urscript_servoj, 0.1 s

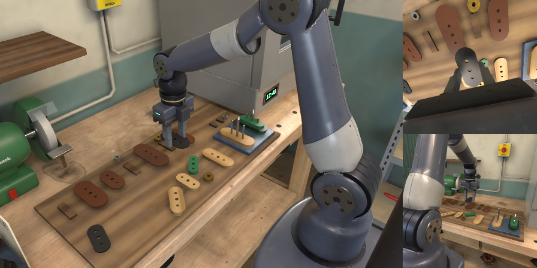R joints -5 31 86 0 62 4, 508 37 990, 0 0 -100, 0 -100 0, 43. Torso joints 516. Base. Camera -35 562 1536, 53 -62 -58, -76 -65 0
servoj([-0.0796, 0.5492, 1.5061, 0.0055, 1.0813, 0.0762])
rq_move(155)
set_torso([0.516])
set_base([0.000, 0.000, 0.0000])

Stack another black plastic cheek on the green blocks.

servoj([0.0337, 0.5055, 1.5442, -0.0002, 1.0892, -0.0336])
rq_move(177)
set_base([0.000, 0.000, 0.0003])
